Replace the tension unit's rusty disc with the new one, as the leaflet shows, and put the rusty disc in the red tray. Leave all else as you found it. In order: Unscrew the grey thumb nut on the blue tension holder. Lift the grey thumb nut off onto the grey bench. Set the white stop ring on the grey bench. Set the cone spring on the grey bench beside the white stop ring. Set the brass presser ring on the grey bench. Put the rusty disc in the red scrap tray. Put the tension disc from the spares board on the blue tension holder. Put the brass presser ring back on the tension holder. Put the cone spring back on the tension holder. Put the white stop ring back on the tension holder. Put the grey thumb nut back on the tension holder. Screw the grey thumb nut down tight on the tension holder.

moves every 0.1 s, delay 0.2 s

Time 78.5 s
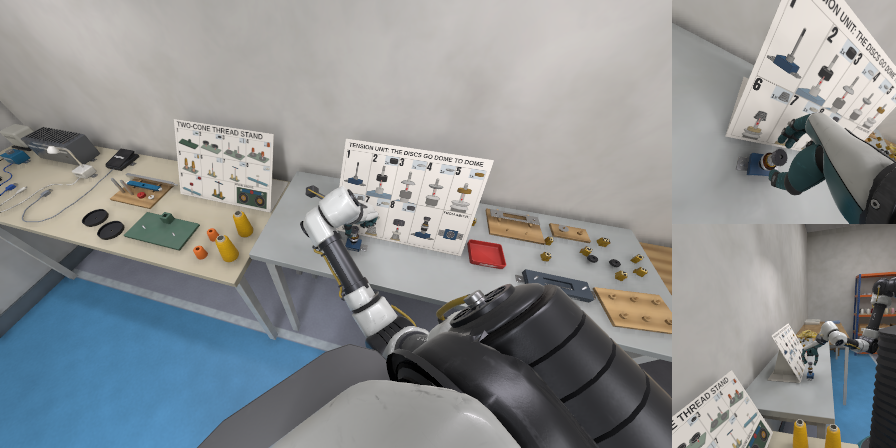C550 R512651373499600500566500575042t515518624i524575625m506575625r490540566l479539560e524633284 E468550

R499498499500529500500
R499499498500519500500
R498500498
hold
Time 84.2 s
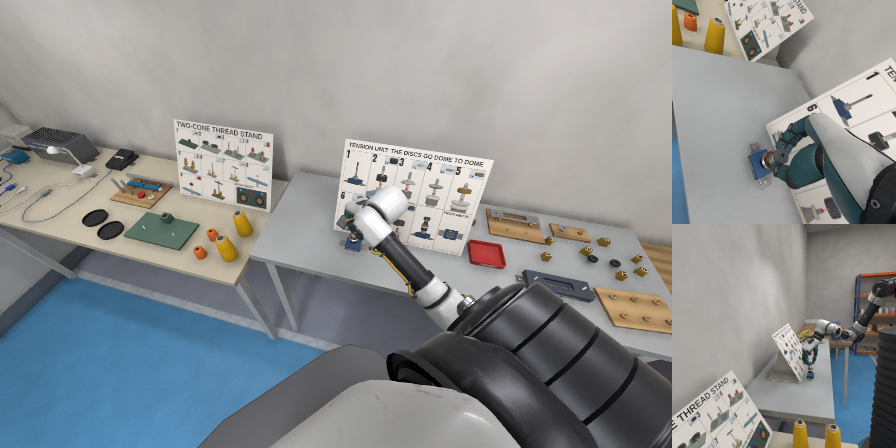C550 R512651373501600500456500590018t516530624i524563625m507563625r490543556l478542551e562626286 E468550

R500498499500482500500
R500498499500482500500
R499498499500482500500
R500498499500481500500
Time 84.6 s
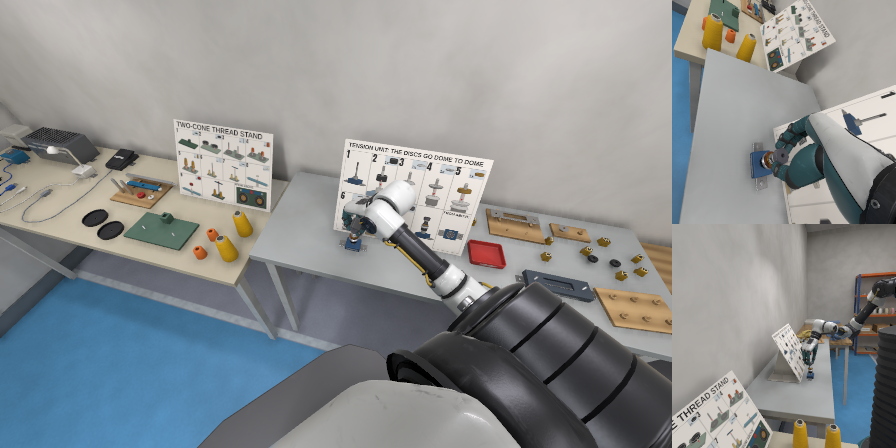C550 R512651373501600500435500576018t516530624i524563625m507563625r490543556l478542551e570620290 E468550

R500497500500482500500
R500497500499482500500
R499498499500482500500
R499498499500481500500
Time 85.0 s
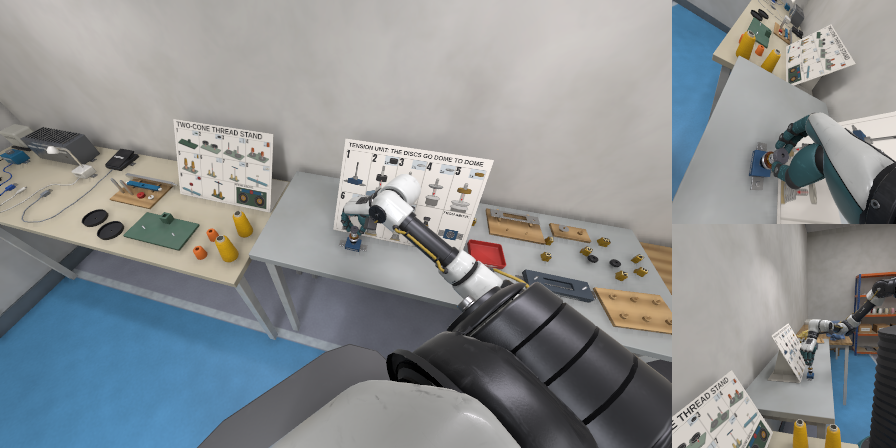C550 R512651373501600501418500557018t516530624i524563625m507563625r490543556l478542551e574615294 E468550

R499497500500481500500
R500497500500482500500t500516495i499493498m499490497
R500497500500482500500t499513496i500495498m499492497l500500499
R499498500500482500500t500515496i499493498m499491497
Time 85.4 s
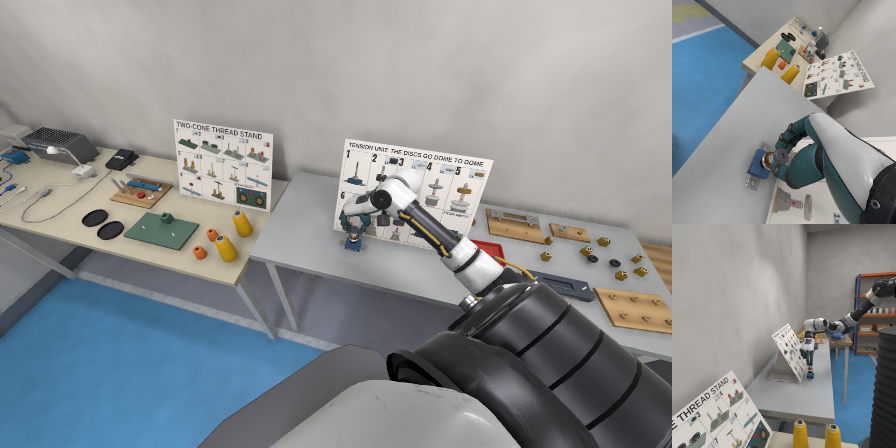C550 R512651373501600500406501534018t516530624i524562625m507563625r490543556l478542551e574612299 E468550

R499498500500482500500t500517495i499492497m499490496
R499498500500482500500t500520494i498491497m499489496
R500498500500482500500t500520493
R499498500500482500500
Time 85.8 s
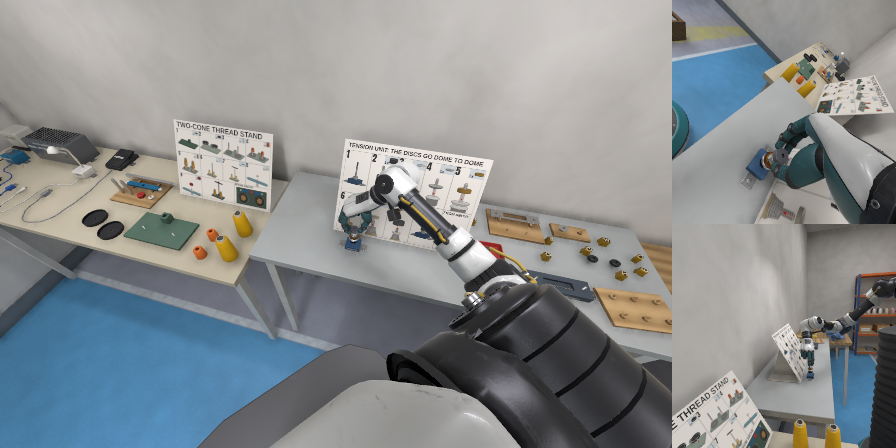C550 R512651374500600501400500509018t516529624i524563625m506563626r490543556l478542550e571612303 E468550

R499498500500482500500
R499497499500485499500
R499497499500489499500
R499497499500494499500
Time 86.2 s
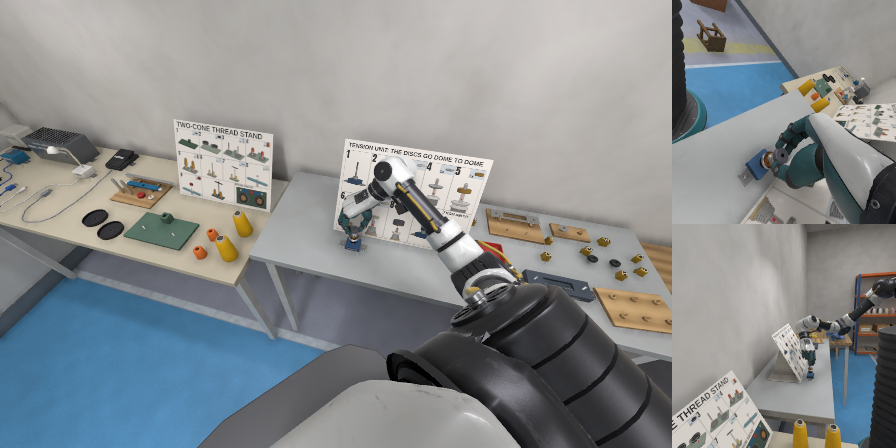C550 R512651374500600501401500484018t516530624i524563625m505562626r490543556l478542550e566612308 E468550

hold
R499498499500500500500
hold
hold
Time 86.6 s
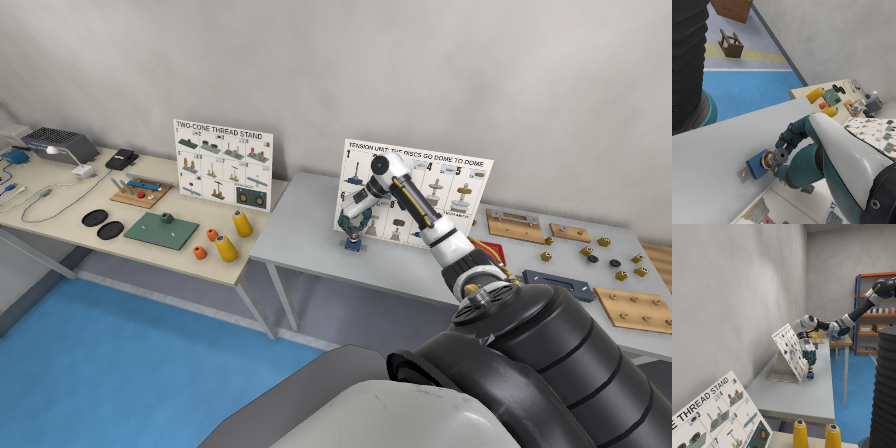C550 R512651374501600501403501474017t516530624i524563625m505562626r490543556l478542550e562612310 E468550

Rt499510497i499495498m500495498
Rt500501500i500500501m500499500
Rt500498500i500502500m500502500
Rt500496500i500504500m500504500
R500498499t499490499i500511499m500513499r500499502l500499501
Rt499489500m501513500r500496504l500499503
Rt499493500i500507500m501509499r500499505l501498506
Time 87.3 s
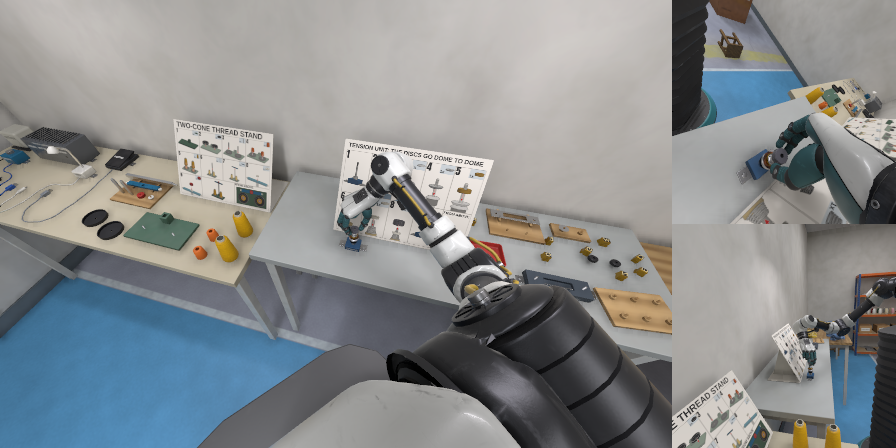C550 R511651374500600501403501474025t517526624i524567625m505565626r490543556l478542550e562612310 E468550

Rm501502500r500499503
Rt499501500r500501504l500500502
Rl500500502
R499498499500504500500r500501503
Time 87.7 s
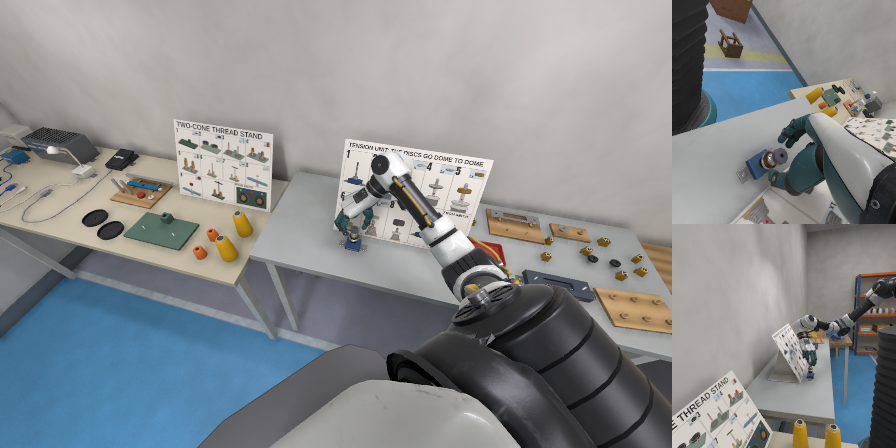C550 R512651374500600501403501474043t516517624i524576625m506576625r490541561l479539556e563612310 E468550

R499498498500511500500r500500502
R500499498500522500500l500500502
R501499499500531500500r500499501
R500498499500538500500r500499501
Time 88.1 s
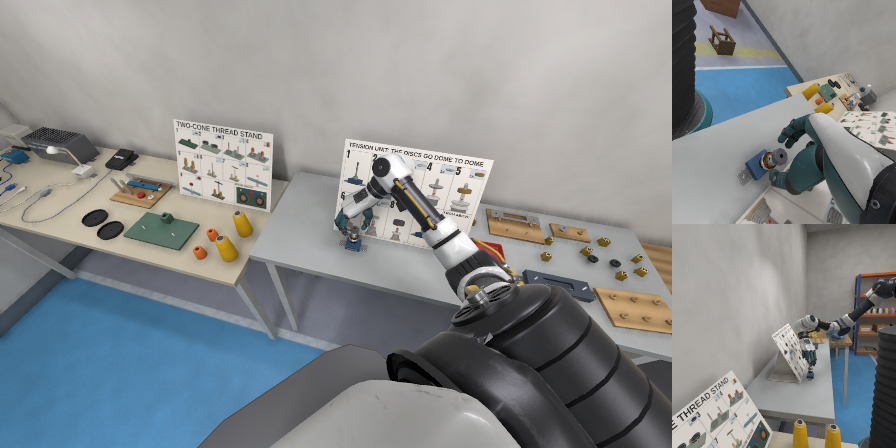C550 R512651374501600500401501484042t515519624i524576625m506575626r490542564l478539558e564612309 E468550

R499498498501540500500l501500501
R498499498501540500500r500499501
R498499499500540500500
R498498499500540501500
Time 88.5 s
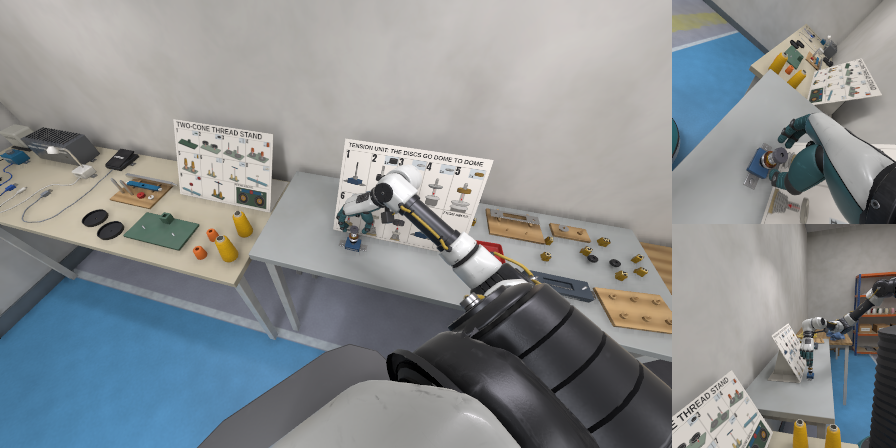C550 R512651373501600500406501534042t515519624i524576625m506575626r490540565l479539559e574612300 E468550

R499499499500540500500
R499499499500540500500
R499500500500541499500
R499500500500541499500
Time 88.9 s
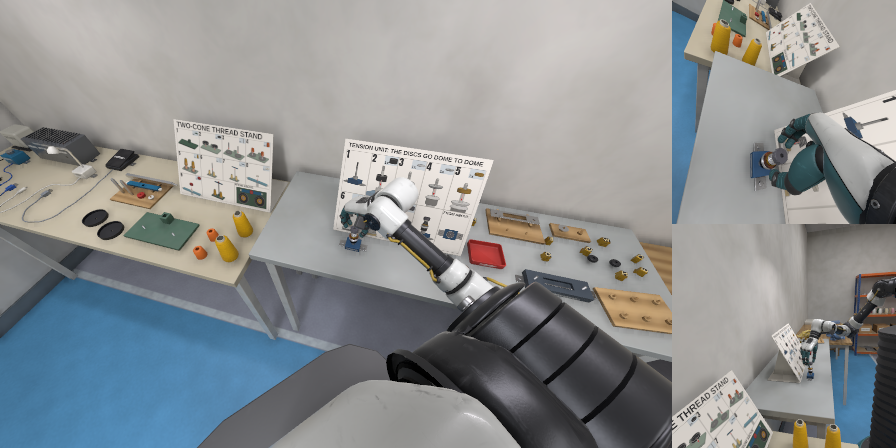C550 R512651373500600500438500578042t515519624i524576625m506575626r490540566l479539560e571619291 E468550

R499500499500540499500
R499500499500540499500
R499500499500540499500
R499500499499540499500
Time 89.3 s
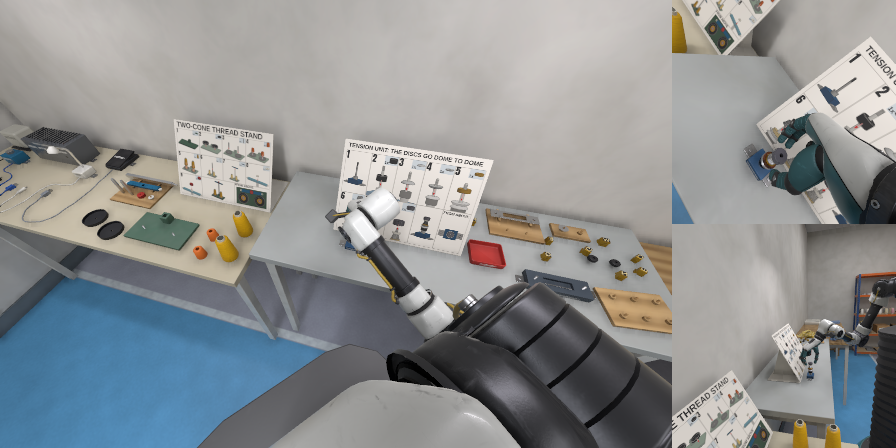C550 R512651373499600500489500599042t515519624i524576625m506575626r490540566l479539560e552630283 E468550

R499499499499541499500
R499499500499541499500
R498499500499540499500
R498499499499540499500
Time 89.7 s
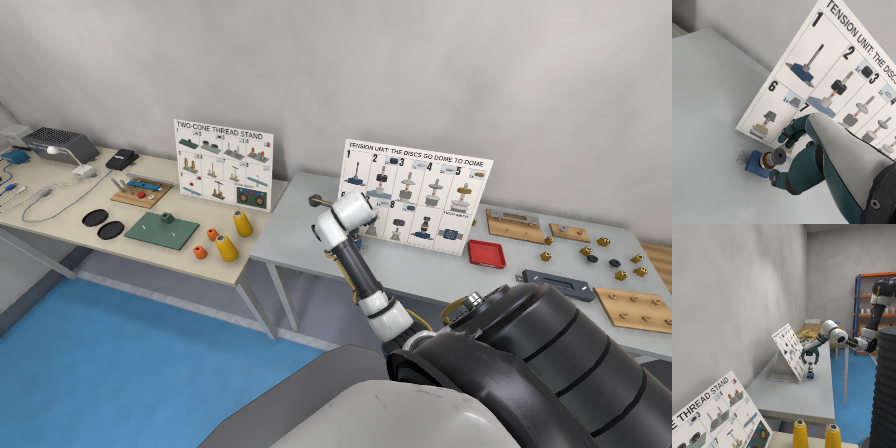C550 R512651373499600500543500590042t515519624i524576625m506575626r490540566l479539560e532634282 E468550

R498499499499540500500
R498499499500536500500
R499498499500528499500
R499498498500519499500
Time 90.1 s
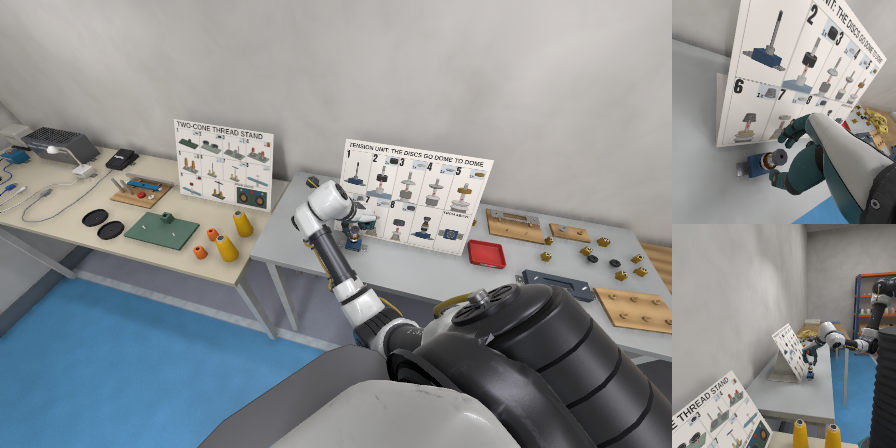C550 R512651373499600500584501554042t515519624i524576625m506575626r490540566l479539560e519631288 E468550

R498499498
hold
R498499498
hold
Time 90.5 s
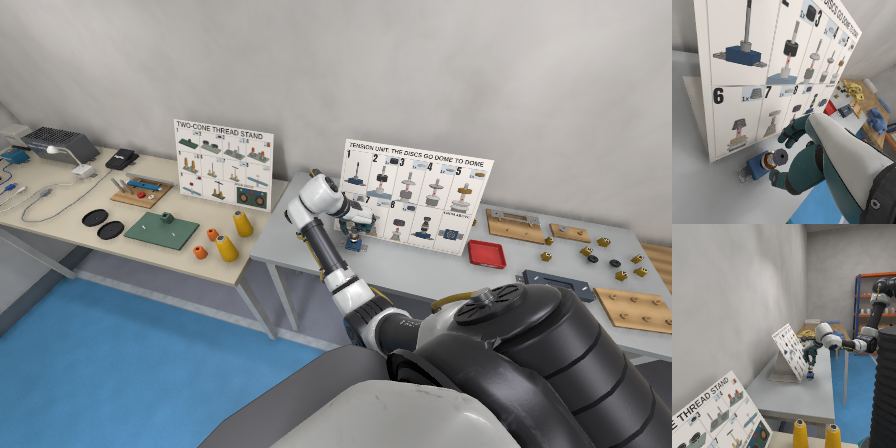C550 R511651373500600500594500534042t515519624i524576625m506575626r490540566l479539560e514628293 E468550

Rt500504500i500495500m500495500
hold
Rt500504500i500495500m500494500
Rt500504500i500495500m500494500
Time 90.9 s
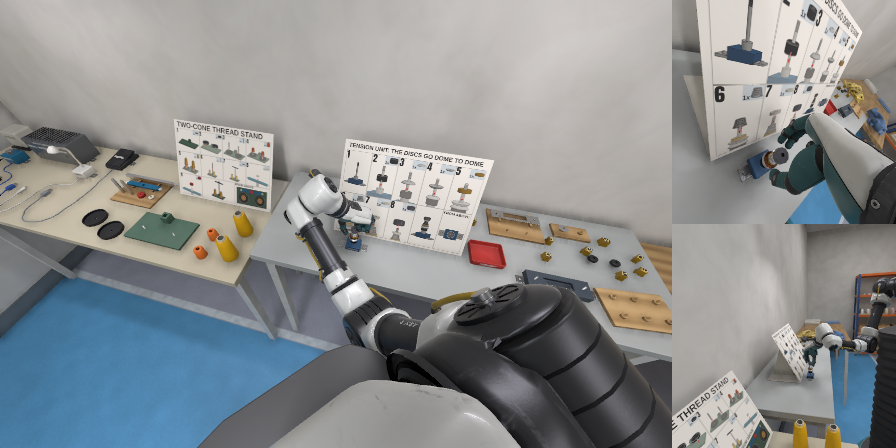C550 R511651373500600500594500534038t515520624i524573625m506573626r490540566l479539560e514628293 E468550

Ri500496500m500494500
Rt500503500i500495500m500494500
Rt500504500i500495500m500494500
Rt500504500i500495500m500499499
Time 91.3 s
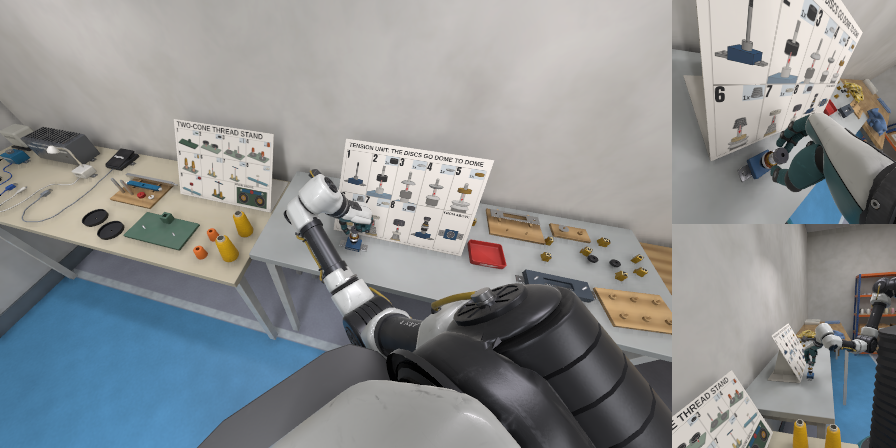C550 R511651373500600500594500534027t515525624i524567625m506566626r490540566l479539560e514628293 E468550

Rt500504500i500495500
Rt500504500i499500500
Rt500501500i499499500m500499500
Rt501507498i499494498m500495498r500501499l500500499
Rt501514496i499489497m500491497r500500497l500500497
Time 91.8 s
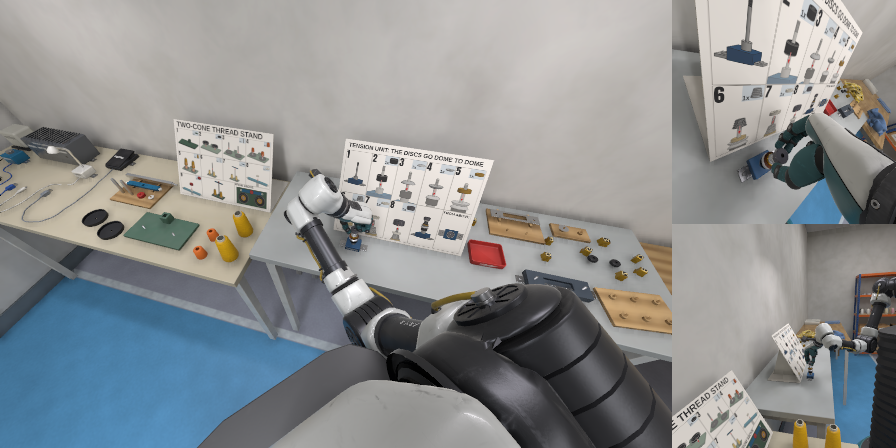C550 R511651373500600500594500534021t515529624i524564626m506565625r490540566l479539560e514628293 E468550

Rt502517494i498488496m500489496
Rt501514496i498490497m499491497r500500497l501500497
Rt501512496i498492497m499493497r500500497l501500498
Rr500500497l501500498
Rt501513496r500500497l500500498
Rt502515495i499490497m500492497r500500497l500500498
